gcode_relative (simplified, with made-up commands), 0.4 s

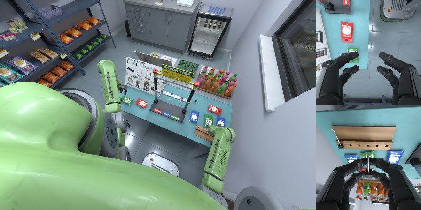R 481 -246 152, 46 -7 -89, 3 100 -6, 0, tips 18 -6 143, 18 4 142, -18 13 146, -18 -13 146. L 404 463 288, 0 0 -100, -100 0 0, 45, tips 18 31 146, 18 -30 146, -18 -30 146, -18 30 146. Base. Camera 94 28 921, 47 21 -86, 40 -92 0

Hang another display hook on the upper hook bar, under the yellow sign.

T1 G91 G1 X0.1 Y56.8 Z57.1 A0.8 B0.4 C0.4 S0.0
T2 G91 G1 X0.0 Y0.0 Z0.0 A0.0 B0.0 C0.0 S45.1
